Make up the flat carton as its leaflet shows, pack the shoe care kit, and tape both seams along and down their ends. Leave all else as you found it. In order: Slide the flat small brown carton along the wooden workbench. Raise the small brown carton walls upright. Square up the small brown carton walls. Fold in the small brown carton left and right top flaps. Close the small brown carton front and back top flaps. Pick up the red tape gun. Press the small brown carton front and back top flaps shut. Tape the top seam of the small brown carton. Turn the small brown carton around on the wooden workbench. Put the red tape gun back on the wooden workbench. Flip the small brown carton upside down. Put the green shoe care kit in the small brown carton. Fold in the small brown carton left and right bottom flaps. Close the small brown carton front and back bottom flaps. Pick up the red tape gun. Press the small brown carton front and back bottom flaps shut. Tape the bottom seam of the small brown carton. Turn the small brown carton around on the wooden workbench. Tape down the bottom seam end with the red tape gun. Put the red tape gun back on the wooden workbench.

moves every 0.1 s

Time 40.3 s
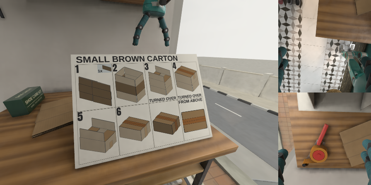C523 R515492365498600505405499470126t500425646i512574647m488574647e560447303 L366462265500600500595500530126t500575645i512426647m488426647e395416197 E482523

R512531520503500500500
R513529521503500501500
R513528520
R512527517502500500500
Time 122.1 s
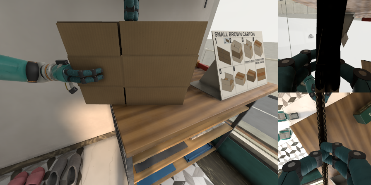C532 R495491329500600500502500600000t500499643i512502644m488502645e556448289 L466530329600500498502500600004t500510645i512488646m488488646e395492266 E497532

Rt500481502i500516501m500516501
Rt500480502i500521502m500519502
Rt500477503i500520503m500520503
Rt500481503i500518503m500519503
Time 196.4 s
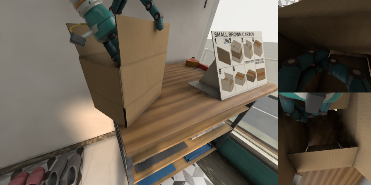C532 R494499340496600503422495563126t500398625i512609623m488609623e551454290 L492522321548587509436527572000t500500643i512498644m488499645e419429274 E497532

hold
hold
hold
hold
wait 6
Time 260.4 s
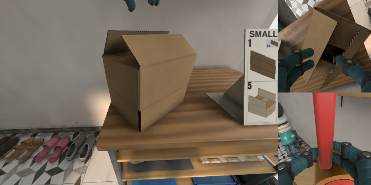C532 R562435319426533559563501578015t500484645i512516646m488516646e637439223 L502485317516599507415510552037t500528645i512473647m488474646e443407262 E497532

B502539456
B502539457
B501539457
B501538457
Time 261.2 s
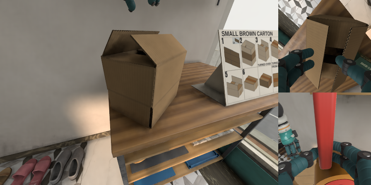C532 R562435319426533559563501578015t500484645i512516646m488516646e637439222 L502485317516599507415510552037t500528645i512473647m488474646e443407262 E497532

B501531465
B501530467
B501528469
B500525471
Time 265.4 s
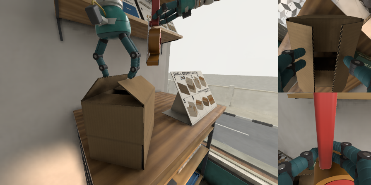C514 R519448373409527533533499594015t500484645i512516646m488516646e599458289 L485504321504599513404501528067t500542645i512459647m488459647e444417256 E488514

R482515520 L501508499
R481516520 L501510499
R482516519 L501510499
R486519512 L501509499
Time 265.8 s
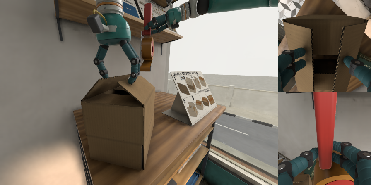C514 R512455382409527533534498594015t500484645i512516646m488516646e587461294 L486508320504599513404501528067t500543645i512459647m488459647e444419257 E488514

R490524504500500500500 L501509499
R493526500 L501510499
R492525500 L501511499
R492526500 L500511499
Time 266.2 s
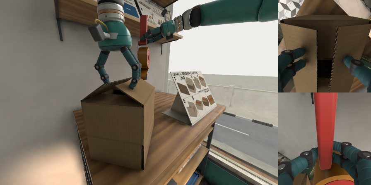C514 R508466383409527533534499594015t500484645i512516646m488516646e585467296 L486511320504599513404501528067t500543645i512458646m488459647e445420258 E488514

R492527499 L499512500i500501500
R495528498 L499512500
R497530496 L499513500t500501501
R499533496e509516497 L499514500
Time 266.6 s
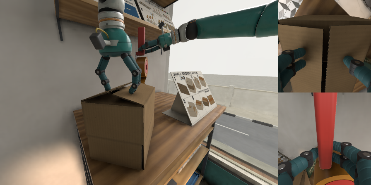C514 R505479382409527533534499594015t500484645i512516646m488516646e587475295 L486515321505599513404501528066t500542645i512459646m488459647e445422259 E488514

R499532496 L499514500i500499501
R499519498 L499511500
Li500497501
hold
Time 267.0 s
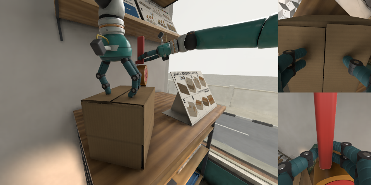C514 R505488381409527533534499594015t500484645i512516646m488516646e589480295 L486517321504599513404501528064t500541646i512461646m488459647e445422260 E488514

Lt500503500i500496501
R500499500 Lt500504500
R499499497 Li500495501
R499499494501499500500
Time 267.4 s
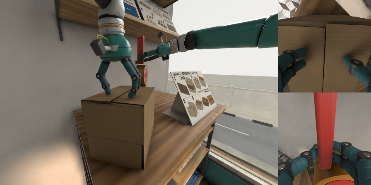C514 R504488381409527533534499594015t500484645i512516646m488516646e590480295 L486517321505599513404501528065t500541645i512461646m488459647e445423260 E488514

R499499492 Lt500504500i500494501
R498499492501499500500
R497500493501498500500 Lt500504501i500493502
R497500494 Lt500504501
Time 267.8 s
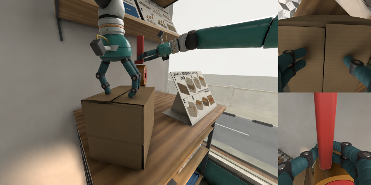C514 R504488377409527531532498595015t500484645i512516646m488515646e592480294 L486517321505599513404501528066t500542645i512460646m488459647e445423260 E488514

R498499494501498501500 Li500493501
R499499494 Li500492501
R499500496 L500506499
hold
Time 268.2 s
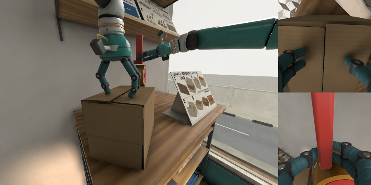C514 R503488375408526530530497595015t500484645i512516646m488516646e594481293 L486517321505599513404501528067t500543646i512460647m488459647e445422260 E488514

Li500491500
Lt500503500
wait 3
R499498499
hold
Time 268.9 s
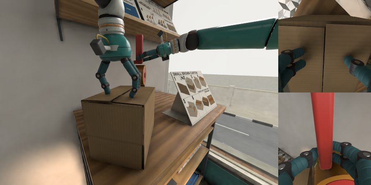C514 R502488374408526530530497595015t500484645i512516646m488516646e594481293 L486517321505599513404501528068t500543646i512457647m488459647e445422260 E488514

hold
R501499501499500500500 Li500494501
Li500495501
R500499500499500500500
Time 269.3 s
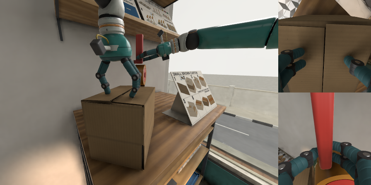C514 R503488375408526530530497595015t500484645i512516646m488516646e593481293 L486517321505599513404501528068t500543646i512457647m488459647e445422260 E488514

R500500499497500501500 Lt500502500
R500500499495500501500
R500500500495500501500 Li500496500
R499499500496500501500
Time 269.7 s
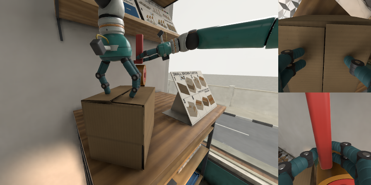C514 R503488374408527528530502595015t500484645i512515646m488516646e593480293 L486517321505599513404501528068t500543645i512457647m488459647e445422260 E488514

hold
hold
R500499500499500501500i500481492m500475488 Li500497501
hold
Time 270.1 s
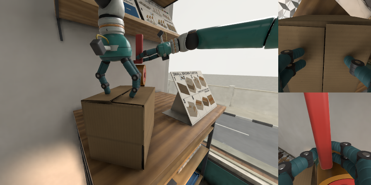C514 R503488375408526528530503595015t500484645i512515646m488517646e593480293 L486517321504599513404501528068t500543645i512457646m488459647e445422260 E488514

hold
R500499499496500501500
R500499499493500502500 Li500498501
R500499500494500502500 Lt500501501
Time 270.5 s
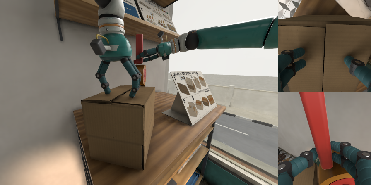C514 R503488374407526527530508595015t500484645i512515646m488517646e592480293 L486517321505599513404501528068t500543645i512457647m488459647e445422260 E488514

hold
R500496499
R500493499
R500491500 Lt500501500i500498500
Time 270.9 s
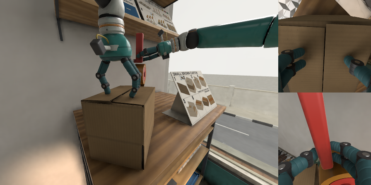C514 R503486374407526527530509595015t500484645i512515646m488517646e592480293 L486517321505599513404501528068t500543646i512457647m488459647e445422260 E488514

R500492500 Li500499500
R500492499
R500491499
R500491499
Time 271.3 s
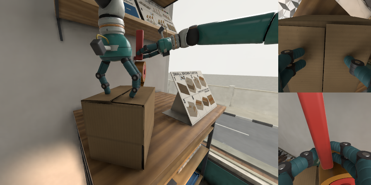C514 R503483374407526527530509595015t500484645i512515646m488517646e592478294 L486517321504599513404501528068t500543646i512457646m488459647e445422260 E488514

R500492499
R500492500 Lt500500501i500500501
R500491500 Lt500500501
R499490500 Lt500499500
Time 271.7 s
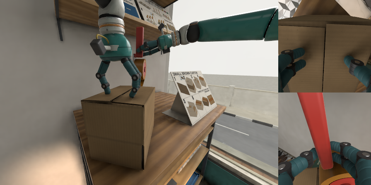C514 R503480374407526527530509595015t500484645i512515646m488517646e592477294 L486517321504599513404501528068t500543646i512457647m488459647e445422260 E488514

R499491499
R499494499
hold
Li500501500
hold
R500498500
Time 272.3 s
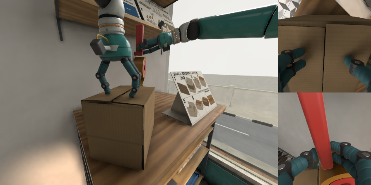C514 R503478374407526527530509595015t500484645i512515646m488517646e592475294 L486517321505599513404501528068t500543645i512457646m488459647e445422260 E488514

R499495500
R498491500 Li500502501
R498489500498500500500
R499489501
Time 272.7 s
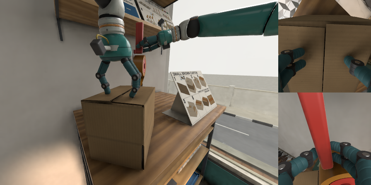C514 R502475375407526527530509595015t500484645i512515646m488517646e591474294 L486517321505599513404501528068t500543645i512457647m488459647e445422260 E488514

R500491502498501500500
R501493502
R501495501498501500500
R501496500499502500500 Li500503500
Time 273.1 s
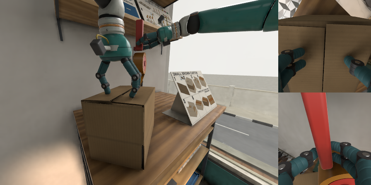C514 R503472375408527527531510595015t500484645i512515646m488517646e590472294 L486517321505599513404501528068t500543645i512457647m488459647e445422260 E488514

R501496500 Lt500498500
R501498501
R501500501499501500500
R500500500
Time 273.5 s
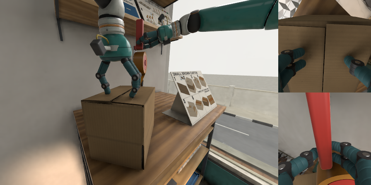C514 R503471375408527529533511594015t500484645i512515646m488517646e591471294 L486517321505599513404501528068t500543645i512458646m488459647e445422260 E488514

R500500499499501500500
R500501498498502500500
R500502496 Li500504501
R499502494499501500500
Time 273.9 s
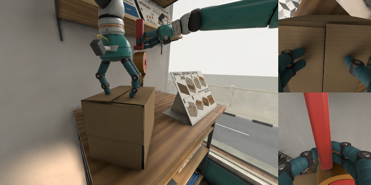C514 R503471374409527531535512593015t500484645i512515646m488517646e593471293 L486517321505599513404501528068t500543645i512458646m488459647e445422260 E488514

R498503493498501500500
R498505493497501500500 Lt500497500
R497505492
R496505491 Lt500499500
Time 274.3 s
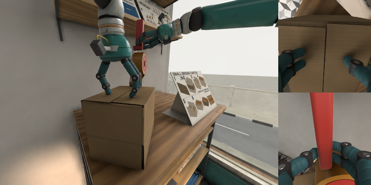C514 R502473371409528531536514592015t500484645i512516646m488516646e596471292 L486517321506599513404502528066t500541645i512459646m488459647e445423260 E488514

Lt500501500
hold
hold
R500499500 Lt500502500
R500499499 Li500502501
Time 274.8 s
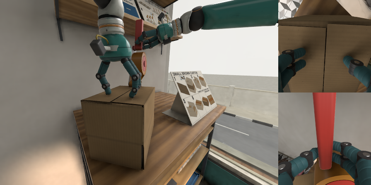C514 R502473370409528531536514592015t500484645i512516646m488516646e596470292 L486517320506599513404502528066t500542645i512459647m488459647e445423260 E488514

R499499495
R497499491
R496499488500499501500
R497499488501499501500e508497495 Li500501501
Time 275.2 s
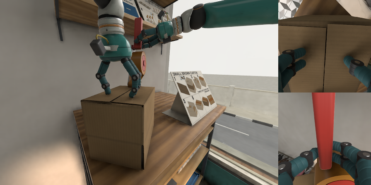C514 R501472367409527531536515592015t500484645i512516646m488516646e599470291 L486517320506599513404502528067t500543645i512459647m488459647e445423260 E488514

R497500488
R496499488
R496501489
R496500489500499501500 Lt500502501
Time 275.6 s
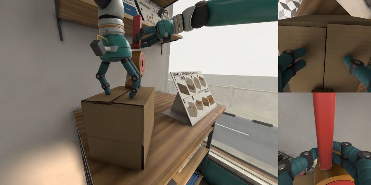C514 R499472361409527531535514593015t500484645i512516646m488516646e602469289 L486518321505599513404502528067t500543645i512459647m488459647e445423260 E488514

R496500489 Li500500501
R497500489 Li500499500
R497499489501500501500 Li500499500
R496499489 L499506500500500501500
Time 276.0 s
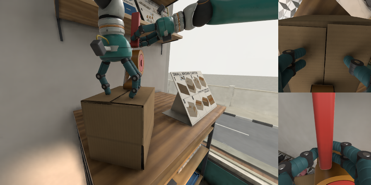C514 R498472356408525530534514593015t500484645i512516646m488516646e604469287 L486518320505599513404501528067t500543646i512459647m488459647e445423260 E488514

R497500493
hold
Rt500525488i500479491m500477489
Li500498500
Lt500501500
hold
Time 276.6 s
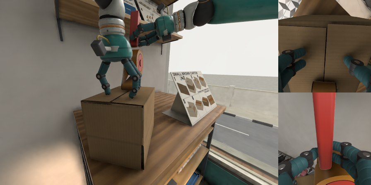C514 R497473355408525530534514593015t500484645i512516646m488516646e605468287 L486518321504599513404500528067t500542646i512459646m488459647e446423260 E488514

Li500498501
R500500501 Lt500502500
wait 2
R503491512503498500500 Li500498501
R507483524506496500500
R508486529505497500500 Lt500502500
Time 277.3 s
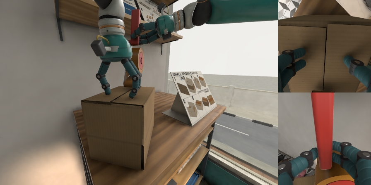C514 R498469360407524528531510594015t500483645i512516646m488516646e602470289 L486518321505599513404501528067t500543646i512459646m488459647e445423260 E488514

R507494529503499500500 Li500497501
R507497529503499500500
R508498530e478499510
R508498530502500499500
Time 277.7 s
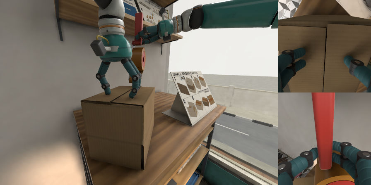C514 R502467372407523527529507595015t500483645i512516646m488516646e593471293 L486518321505599513404501528067t500543645i512459646m488459647e445423260 E488514

R508499528503500499500
R506506520503500500500
R503513513503499499500 Li500497502
R502516510504499499500
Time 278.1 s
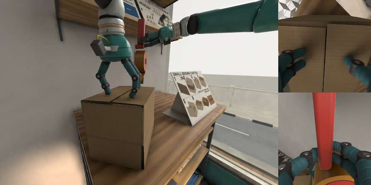C514 R505470381407523527528502596015t500483645i512516646m488516646e584472296 L486518321505599513404501528067t500543645i512459646m488459647e445423260 E488514

R501515509504499499500 Li500496501
R500520505 Li500496501
R500521501
R499523499
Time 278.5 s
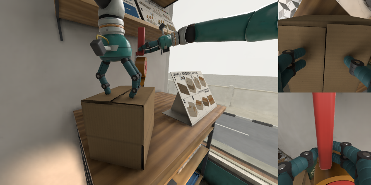C514 R505478383406523527527499596015t500483645i512516646m488516646e582477297 L486517321505599513404501528067t500543645i512459647m488459647e445423260 E488514

R499523499
R499524498
R500522498 Li500496500
R500513499
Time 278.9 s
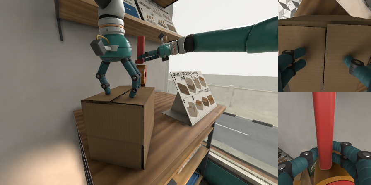C514 R505488382407523527527499596015t500483645i512516646m488516646e583483296 L486517321505599513404501528067t500543645i512459647m488459647e445423260 E488514

hold
hold
R500500501500499500500
hold
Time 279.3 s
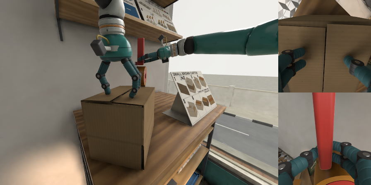C514 R504489382406523526527499596015t500483645i512516646m488516646e583483296 L486518321504599513404501528067t500543645i512458646m488459647e445423260 E488514

hold
R500500501498500501500
R500500502495500502500
R500501503494501502500
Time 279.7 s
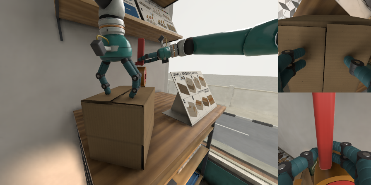C514 R505490382406523525527503596015t500484645i512516646m488516646e581483297 L486518321504599513404501528067t500543645i512458646m488459647e445423260 E488514

R500501504494501501500 Li500496501
R501501504493500501500
R500500503493500502500
R500500503494500502500
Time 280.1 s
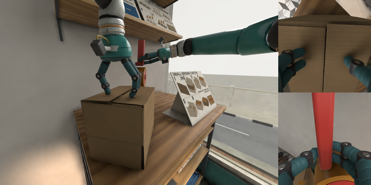C514 R505490384406523523527514595015t500484645i512516646m488516646e578482298 L486517321504599513404501528067t500543645i512458646m488459647e446423260 E488514

R501500504494500501500
R500500504494500501500
R499501503493501501500
R500500502494501501500 Lt500502501
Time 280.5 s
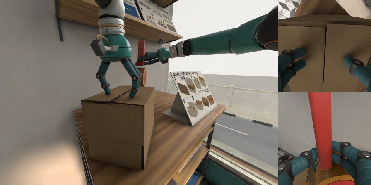C514 R505490385405523522527523593015t500483645i512515646m488516646e573480299 L486517321505599513404501528067t500543645i512458647m488459647e445423260 E488514

R501500501494500502500
R500499500494500502500
R499500500494500502500
R499500500494500502500
